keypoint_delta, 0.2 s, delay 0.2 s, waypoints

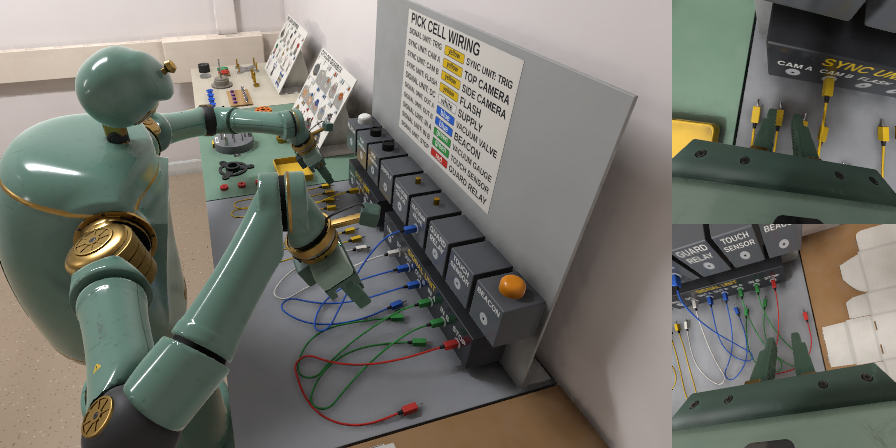R 34 485 496, 48 87 14, 29 0 -96, 22. L -24 679 1182, 49 87 12, 23 0 -97, 22. Camera 742, 0 58 81, 100 0 0

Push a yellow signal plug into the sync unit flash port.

R501500500499500500499501500 L500507502501500493498500506
